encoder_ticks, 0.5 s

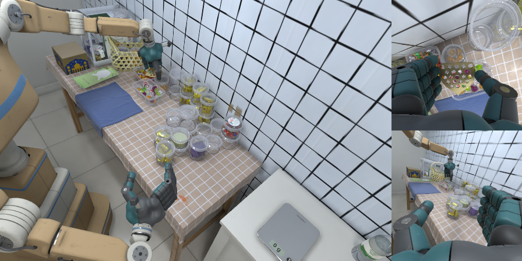R joints 35 13 41 103 -94 -29, 563 -44 227, -4 100 0, 97 4 25, 119, tips 0 -74 180, 43 71 184, 14 71 184, -14 71 184, -43 71 184. L joints 8 63 73 -127 78 -76, 447 707 168, 15 19 -97, 45 -89 -10, 89, tips 0 60 180, 43 -55 184, 14 -55 184, -14 -55 184, -43 -55 184. Torso joints 600. Camera 654 -507 990, 5 68 -73, 99 6 13
2448,2199,2516,3224,983,1719,119,0,-74,180,43,71,184,14,71,184,-14,71,184,-43,71,184,2139,2763,2879,605,2938,1188,89,0,60,180,43,-55,184,14,-55,184,-14,-55,184,-43,-55,184,600

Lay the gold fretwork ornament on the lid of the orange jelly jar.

2446,2200,2520,3225,982,1720,120,0,-74,180,43,72,184,14,71,184,-14,71,184,-43,72,184,2258,2697,2667,532,2886,1062,74,0,53,180,43,-52,184,14,-52,184,-14,-52,184,-43,-52,184,600
